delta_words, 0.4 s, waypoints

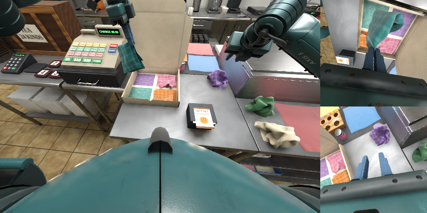R 299 221 426, 21 75 63, 94 1 -33, 26. L -121 186 491, 17 99 -2, 10 0 99, 4. Base. Head 0 52. Camera 496, 0 79 62, 100 0 0

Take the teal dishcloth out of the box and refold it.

R left 74 down 3 near 18 tipaway 6 ccw 25 L right 4 up 10 near 28 tipaway 0 close 4 B500500500 E499499
